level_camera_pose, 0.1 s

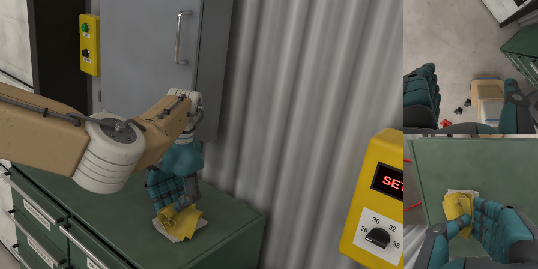R -12 577 873, 0 100 0, -74 0 68, 1, tips 0 -12 177, 43 15 183, 14 15 183, -14 15 183, -43 15 183. L -956 647 1090, 0 100 0, 100 0 4, 156, tips 0 97 180, 43 -93 183, 14 -93 183, -14 -93 183, -43 -93 183. Camera 634, 4 40 92, 100 -9 0
R497644468500600500426500568001t500500500i500500500m500500500r500500500l500500500 L261662522500600500600500504156t500500500i500500500m500500500r500500500l500500500

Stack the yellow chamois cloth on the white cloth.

R498644467500600500426500568022t500484504i500510501m500509501r500509501l500510501
